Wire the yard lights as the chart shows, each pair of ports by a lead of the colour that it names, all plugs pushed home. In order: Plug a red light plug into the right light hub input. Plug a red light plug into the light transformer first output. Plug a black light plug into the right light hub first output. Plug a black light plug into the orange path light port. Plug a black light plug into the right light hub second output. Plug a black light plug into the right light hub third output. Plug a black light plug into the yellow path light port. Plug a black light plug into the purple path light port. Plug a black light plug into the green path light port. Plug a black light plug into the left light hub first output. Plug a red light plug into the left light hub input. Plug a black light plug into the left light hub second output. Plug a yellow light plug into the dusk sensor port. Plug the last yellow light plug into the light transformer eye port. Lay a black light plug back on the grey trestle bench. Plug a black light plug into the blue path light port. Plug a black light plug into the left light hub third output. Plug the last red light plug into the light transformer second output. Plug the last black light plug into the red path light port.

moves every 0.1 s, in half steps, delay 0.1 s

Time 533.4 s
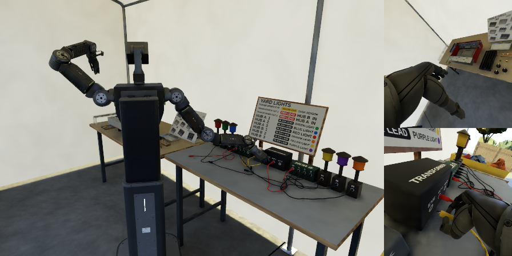C516 R625678652538589525562495422003t515527590i515547592m506538553r491536547l482535543e522623640 L332533714500600500516500401081t513510603i518411604m503410605r489410602l476412586e316510622

Rr500500502
Rl501499501
hold
hold
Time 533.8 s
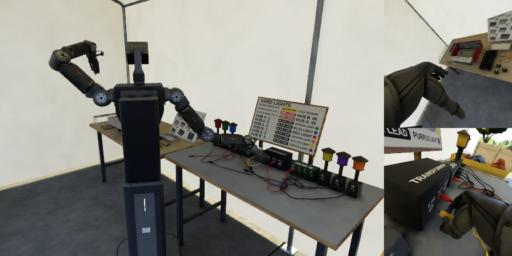C516 R625678652538589525562495422003t515527590i515547592m506537555r491536549l482534544e522623640 L332533714500600500516500401081t513510603i518411604m503410605r489410602l476412586e316510622

R503496501499502503500
R505494503499504503500
R506492506497504503500
R504492505497504503500
hold
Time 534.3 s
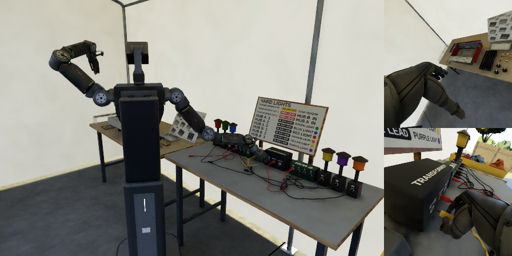C516 R625677652537590523561495421003t515527590i515547592m506537555r491536549l482534544e524622641 L332533714500600500516500401081t513510603i518411604m503410605r489410602l476412586e316510622

hold
R499498498
hold
hold
R500498500
